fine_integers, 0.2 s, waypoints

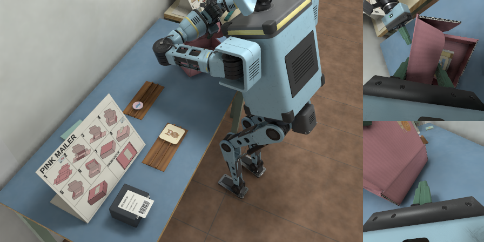R 551 -133 864, -17 90 -41, 98 18 0, 0. L 426 -49 976, 39 -31 -87, -83 28 -48, 60. Base. Camera -465 1170 2041, 42 -48 -77, -75 -66 0
55095,-13332,86404,-13468,-16121,-8712,0,42608,-4886,97634,-16398,23870,-7427,5961,0,0,0

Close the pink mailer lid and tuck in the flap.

55082,-13326,86364,-13469,-16119,-8709,30,42626,-4892,97604,-16381,23830,-7548,8643,10,-7,1
